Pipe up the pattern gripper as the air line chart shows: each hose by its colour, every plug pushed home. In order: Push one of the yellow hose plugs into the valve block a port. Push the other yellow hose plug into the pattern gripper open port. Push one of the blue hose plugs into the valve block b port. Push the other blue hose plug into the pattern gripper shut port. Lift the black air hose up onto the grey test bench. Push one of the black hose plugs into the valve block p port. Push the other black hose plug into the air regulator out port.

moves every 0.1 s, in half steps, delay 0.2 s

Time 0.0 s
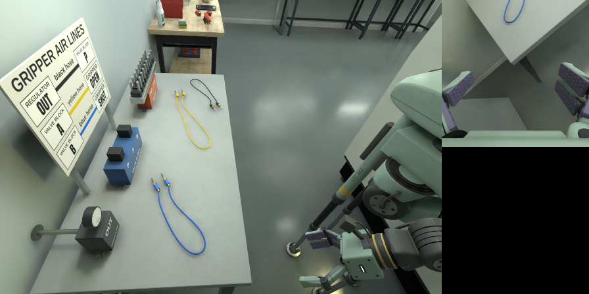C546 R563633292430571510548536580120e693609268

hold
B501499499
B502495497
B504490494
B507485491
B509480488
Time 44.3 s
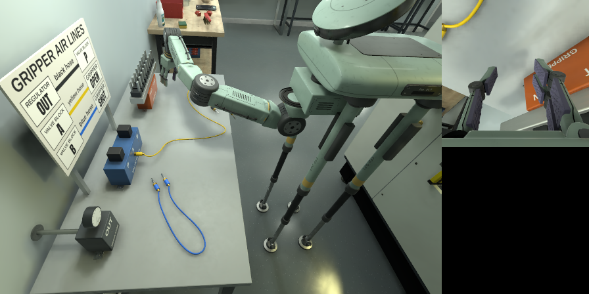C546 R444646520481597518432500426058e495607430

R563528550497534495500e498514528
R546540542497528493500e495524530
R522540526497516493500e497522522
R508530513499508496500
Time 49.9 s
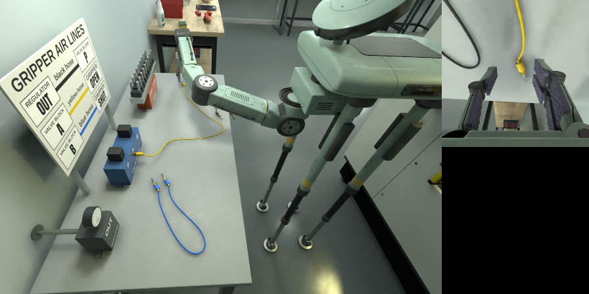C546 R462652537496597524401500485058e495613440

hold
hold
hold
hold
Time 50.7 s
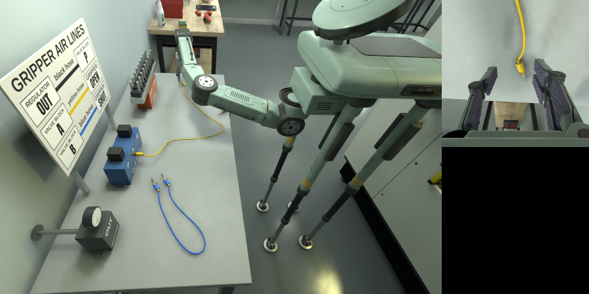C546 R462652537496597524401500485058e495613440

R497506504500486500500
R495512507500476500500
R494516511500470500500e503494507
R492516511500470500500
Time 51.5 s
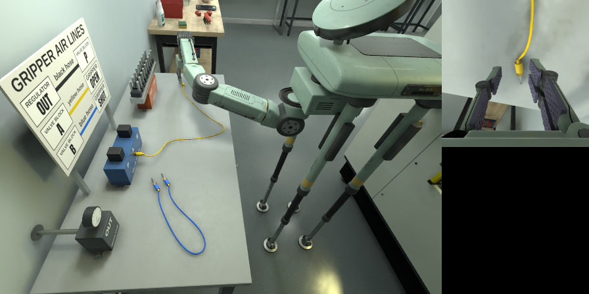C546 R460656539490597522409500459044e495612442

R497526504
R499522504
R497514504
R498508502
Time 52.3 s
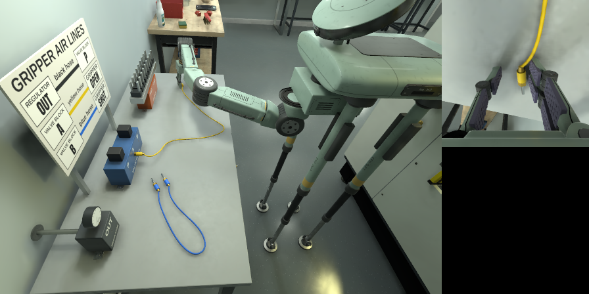C546 R459663541489597521411500454044e495616444

R497500504500500500460
R497500504500500500460
R500500502500500500460
R502502502500500500463
hold
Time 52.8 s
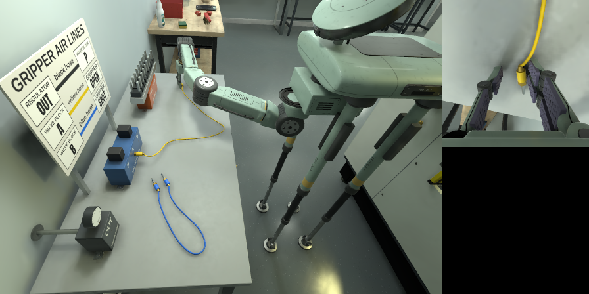C546 R459663542489597521411500454037e495616444

hold
R500500500
hold
hold
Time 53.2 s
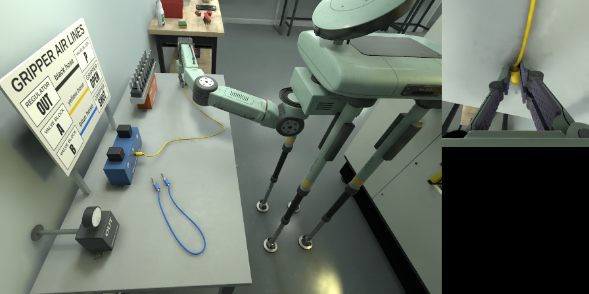C546 R459664542489597521411500454015e495617445

hold
hold
hold
R500482498
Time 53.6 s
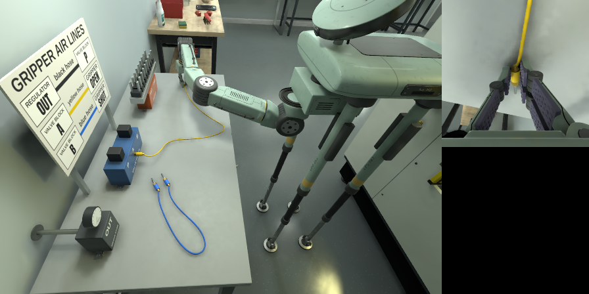C546 R459664542489597521411500454014e495617445

R499462496502498500500e503476496
R497444491505490505500e503466482
R496434485511480510500e501462466
R495440479518468515500e499468443
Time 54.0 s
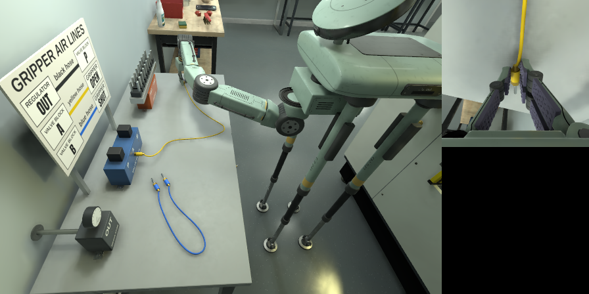C546 R459658541488597522412500452014e495614444

R492452472524460518500e499472429
R491466468528456516500e501474425
R489476464531452511500e501486429
R488486462526452500500e500496445
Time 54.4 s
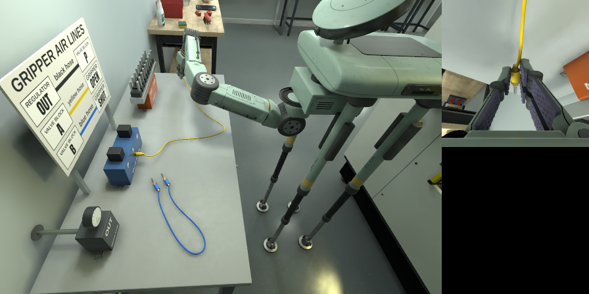C546 R457646536470590530427499431014e495607433

R486494461522450489500e502498460
R484504461516450478500e501500480
R484510461509452471500
R479518464501454468500
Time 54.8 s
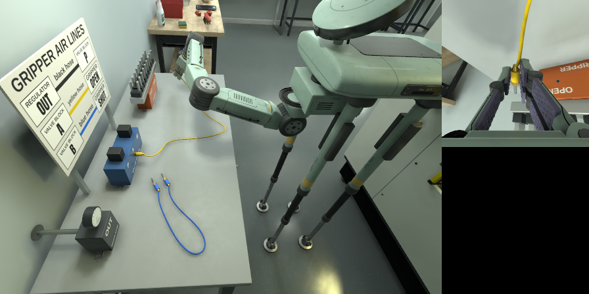C546 R455644528460585533458515411014e496605421

R473526467497456467500
R466530472496460471500
R463530478499468480500
R466526485500482490500
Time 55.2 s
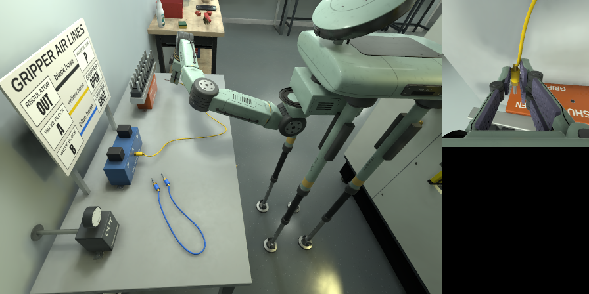C546 R449648520472593522494521402014e495607422

R473518492e499502504
R486508498e499498504
hold
hold
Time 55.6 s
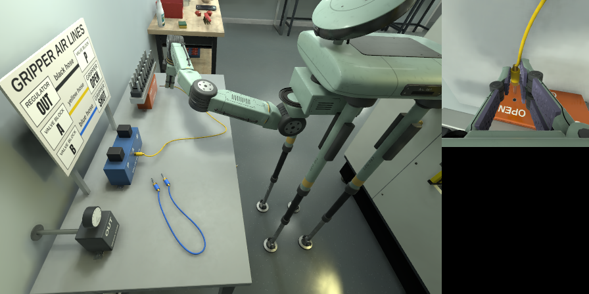C546 R443653518476595519507521402014e494610425

hold
R488500500
R476500500
R476502500
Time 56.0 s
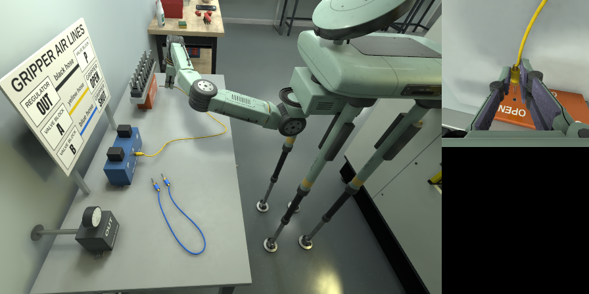C546 R442653518476595519507521402014e494610425

R480500499500500502500
R484500500
R482500499
R480500499
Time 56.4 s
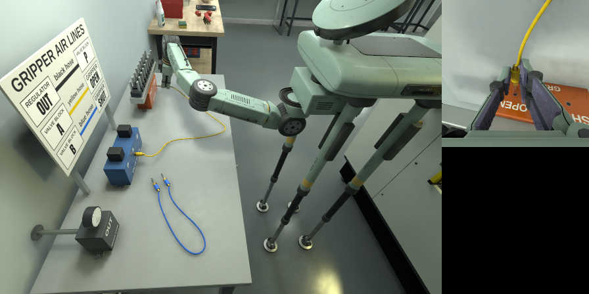C546 R437653518475595518507521402014e494611427

R476500498
R474500498
R468500497
R468500497
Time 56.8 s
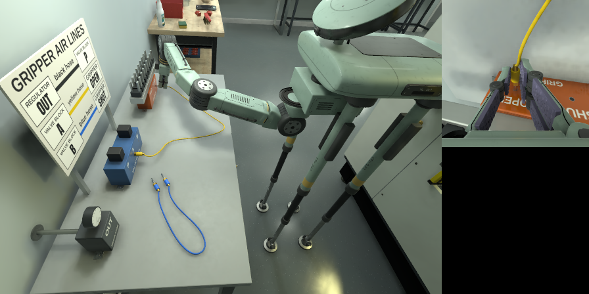C546 R434653517476595518507521402014e494611430

R464502498
R466502499
hold
hold
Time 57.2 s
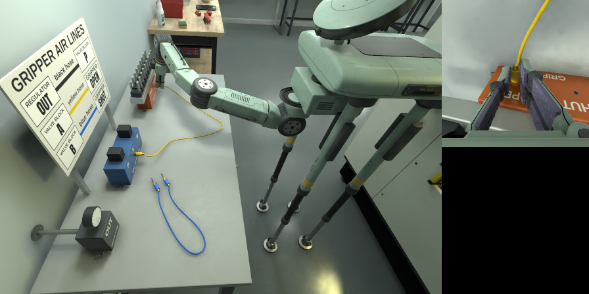C546 R430653517477596518507520402014e494612433

R488500500e501494496
R494500499e502490488
R498500500
R502500500
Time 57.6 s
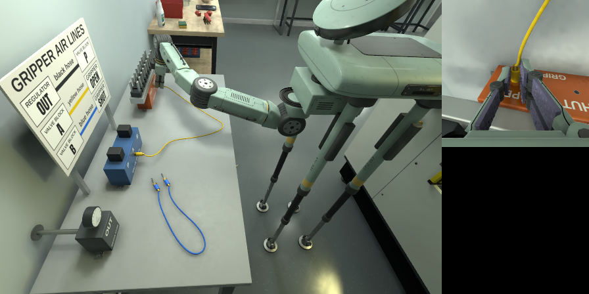C546 R430653517477596518507520402014e494612433

hold
hold
hold
hold
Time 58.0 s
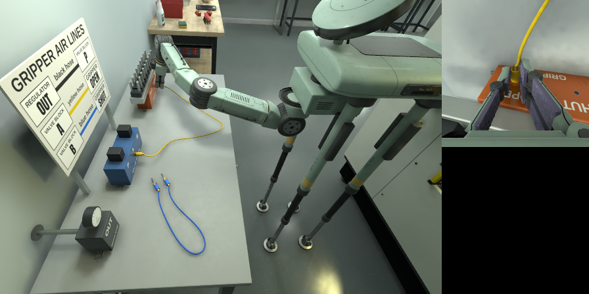C546 R430653517475595519507521402014e494611432

E492505
E470517
E437534
E405551
E380565
E369571
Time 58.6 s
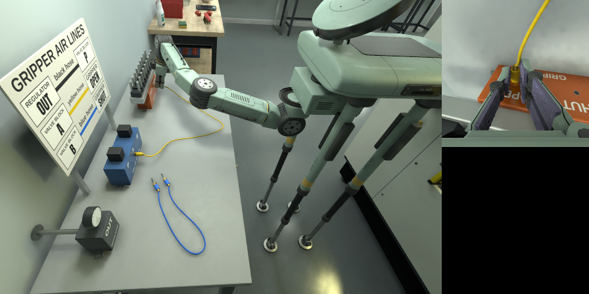C546 R430653517475595519507521402014e494611432

E375567
E396555
E431537
hold
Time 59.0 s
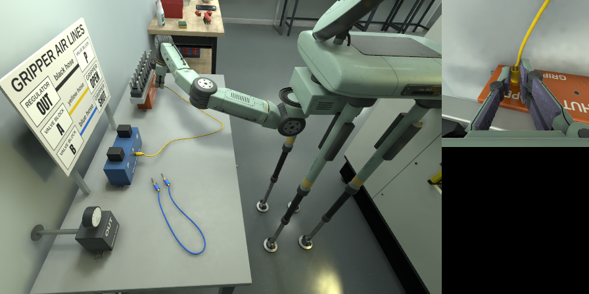C546 R430653517475595519507521402014e494611432

hold
hold
hold
hold
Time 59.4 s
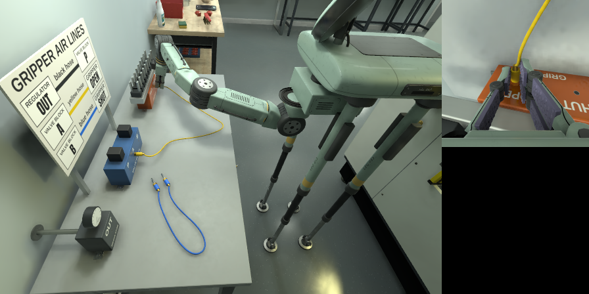C546 R430653517475595519507521402014e494611432

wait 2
E509495
E533482
E566464
E598447
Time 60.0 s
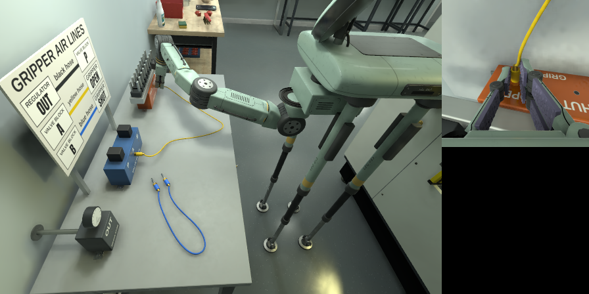C546 R430653517475595519507521402014e494611432

E622434
E631430
E622434
E601445
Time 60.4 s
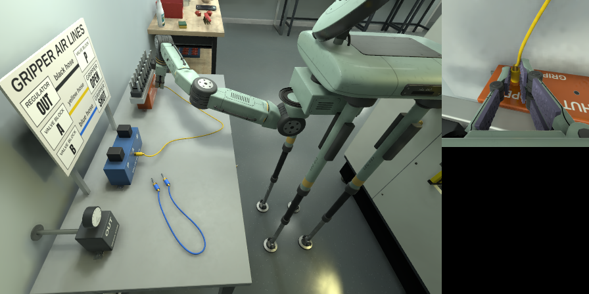C546 R430653517475595519507521402014e494611432

E567463
hold
hold
hold
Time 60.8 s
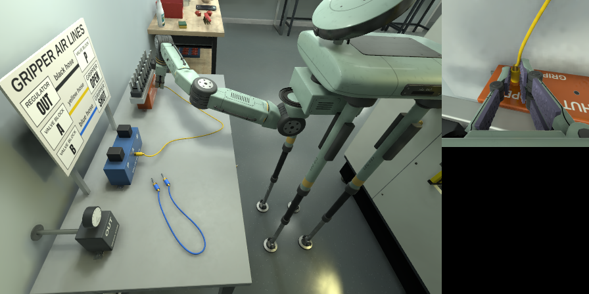C546 R430653517475595519507521402014e494611432

hold
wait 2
R502500500500500500514
hold
hold
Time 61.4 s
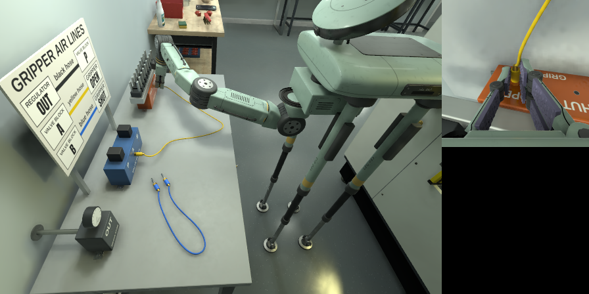C546 R430653517475595519507521402014e494611432

hold
R500498500500500500531
R505490495
R512476486
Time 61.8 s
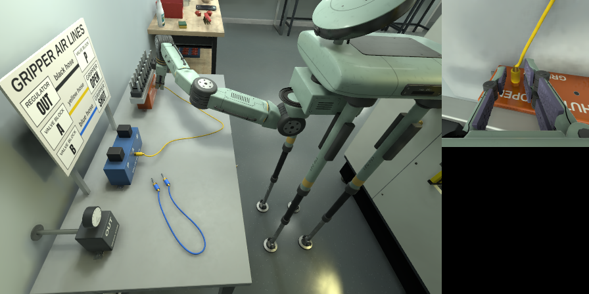C546 R430653517475595519506521402028e494611432

R520466465
R525462443
R524464423500504502500e509478414
R524470409499512506500e516480397
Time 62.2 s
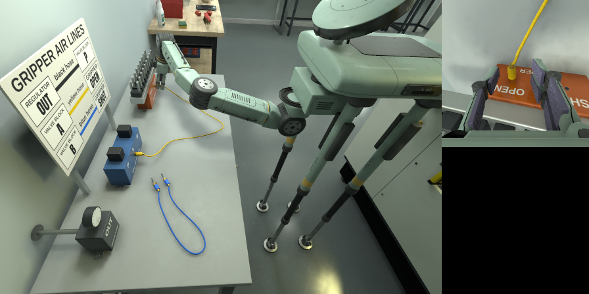C546 R433649514475595519506521402055e494609427

R524474398496516512500e523486388
R524480396494516513500e529492391
R522486396492516513500e534496396
R518488394492516515500e542494399
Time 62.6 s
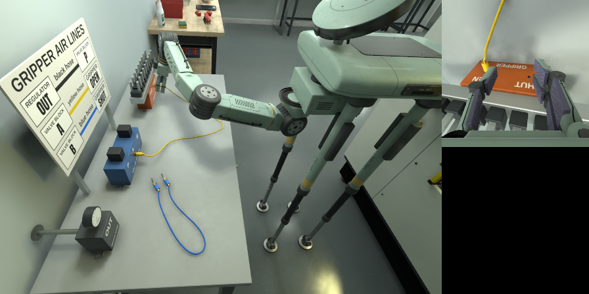C546 R438642495471594520498520402058e498605405

R518492394490516515500e547496404
R519494392486516514500e550496412
R516496393484514514500e553498419
R514498393482514513500e556498426
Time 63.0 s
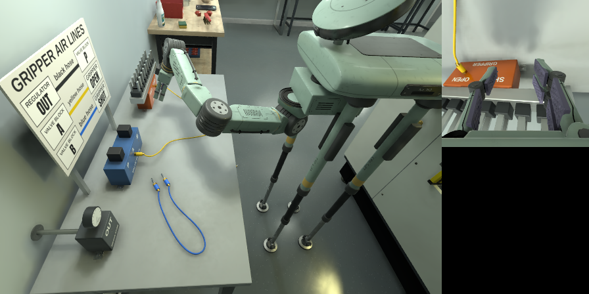C546 R442639472462591518485513402058e507604383

R515498391478514513500e559498430
R516498395478514511500e558498440
R517502391477512507500e562500441
R514502393477512505500e560500449
